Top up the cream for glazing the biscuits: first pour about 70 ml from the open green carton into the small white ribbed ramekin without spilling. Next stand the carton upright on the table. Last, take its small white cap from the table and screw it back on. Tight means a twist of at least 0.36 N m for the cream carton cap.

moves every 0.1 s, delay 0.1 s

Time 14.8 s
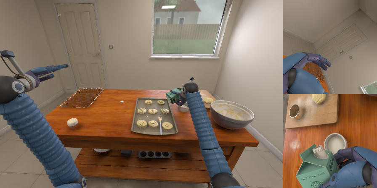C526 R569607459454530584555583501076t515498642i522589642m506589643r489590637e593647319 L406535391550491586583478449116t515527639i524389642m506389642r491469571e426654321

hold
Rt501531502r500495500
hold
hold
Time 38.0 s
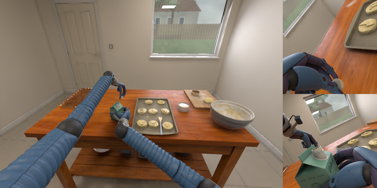C526 R459629430435531569569488571074t514498644i523586643m506586643r489588638e577654315 L458625488500600500446500416024t515478644i524438642m506440642r491466559e420601354

Lt500491500m500503499
hold
L501496497t501492501
L502493494i498506499
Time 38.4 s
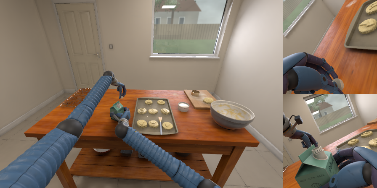C526 R459629430435531569569488571074t514498644i523586643m506586643r489588638e577654315 L458625488500600500446500416024t515478644i524438642m506440642r490464558e420600354

L502487489
L502480483500499501500t502489500i498507498
L502472477t502487500i499508497m500504498e486503496
L503464471499498500500
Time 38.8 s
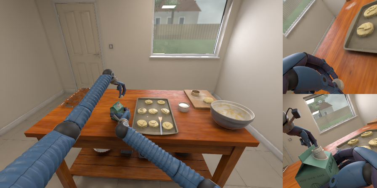C526 R459629430435531569569488571074t514498644i523586643m506586643r489588638e577654315 L459619483499600500446500416025t515478645i523438643m506440642r490464558e417603352

L503461465499498500500t501485500i499509497m500505498
L505462461498498500500t501484500m500506498
L504465457498497501500t501482500i498510497
L505468453498497501500t501483500
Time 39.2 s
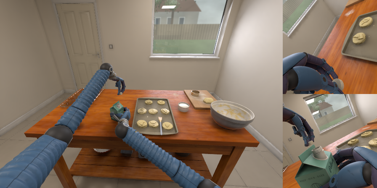C526 R459629430435531569569488571074t514498644i523586643m506586643r489588638e577654315 L460605469499600499449499414024t515478645i524438642m506440642r490464558e408606349

L505477450498497501500
L505483448498498500500t502485500
L505489448498498500500
L505492451497498500500
